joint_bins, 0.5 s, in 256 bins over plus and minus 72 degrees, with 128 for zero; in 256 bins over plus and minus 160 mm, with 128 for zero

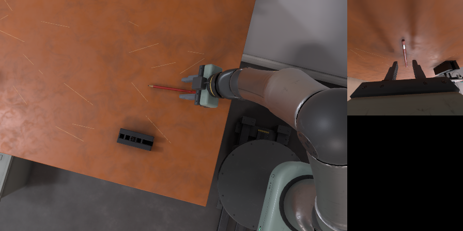R joints 34 32 -10 133 -69 -37 -154, 448 -233 35, 64 8 -77, -12 99 0, 40. Torso joints 451. Camera 428 -53 957, 4 -10 -99, -97 -26 -1

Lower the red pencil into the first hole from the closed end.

127 132 128 127 132 127 124 69 128
